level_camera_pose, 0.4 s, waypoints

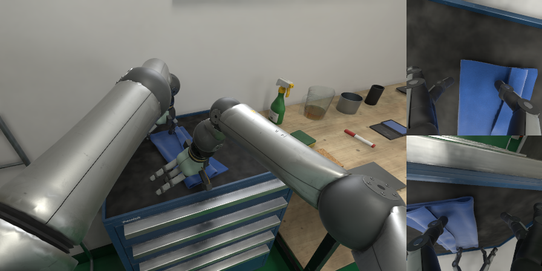R -60 535 485, -32 90 28, -83 -12 -55, 100, tips 0 -60 145, 23 102 129, 0 58 146, -23 103 129. L -173 536 708, -26 96 13, 83 15 54, 77, tips 0 48 145, 23 -98 133, 0 -46 147, -23 -100 131. Camera 1531, 0 61 79, 100 0 0
R485634371468590528417488445100t500500500i500500500m500500500r500500500 L457634427474596513583515554077t500500500i500500500m500500500r500500500

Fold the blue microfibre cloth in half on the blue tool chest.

R485636371469591529417489445101 L457636427475596514583514554076i500495495m500500499r500498498
